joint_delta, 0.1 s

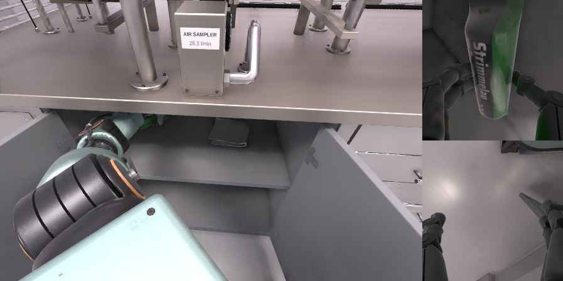R joints -13 0 127 0 -114 -90, 328 -237 355, 0 0 -100, 0 100 0, 126, tips 0 -75 146, 12 74 147, -12 74 147. L joints 13 61 62 23 -84 66, 376 802 450, -15 56 -81, -10 -83 -55, 43, tips 0 31 145, 12 -30 147, -12 -29 146. Torso joints 260. Head 50 44. Camera 104 65 1026, 46 55 -70, 76 -64 0

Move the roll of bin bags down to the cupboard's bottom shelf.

R500500500501501500500 L414520626463479597485t500475492i500519495m500519495
